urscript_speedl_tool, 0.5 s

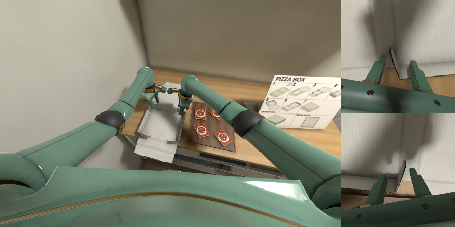R 59 571 407, -14 99 0, -5 -1 100, 45. L -99 569 447, 12 99 -8, -53 0 -85, 45. Base. Camera 1513, 0 83 55, 100 0 0

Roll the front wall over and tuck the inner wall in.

speedl(in_tool([0.009, -0.019, -0.027, 0.05, -0.03, -0.43]), a=5) # right
rq_move(128) # right
speedl(in_tool([0.037, 0.076, -0.031, 0.10, -0.03, 0.07]), a=5) # left
rq_move(140) # left
set_base([0.000, 0.000, 0.000])
